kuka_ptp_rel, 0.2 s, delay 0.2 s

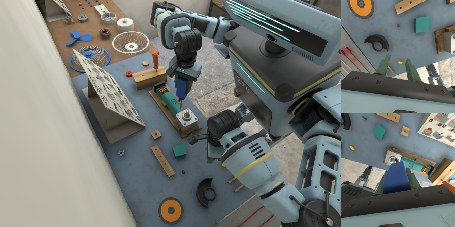R joints 126 33 -78 120 108 -101 49, 379 -109 274, 0 0 -100, 64 -77 0, 42. L joints 113 43 -83 127 -88 95 -124, 384 156 168, 0 0 -100, -47 -88 0, 42. Torso joints 420. Base. Camera 662 385 861, -25 -54 -81, -92 39 3

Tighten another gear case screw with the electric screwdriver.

R: PTP_REL {A1 0.68, A2 -2.68, A3 0.43, A4 2.19, A5 1.25, A6 1.16, A7 4.93}
R: GRIP(0.8)
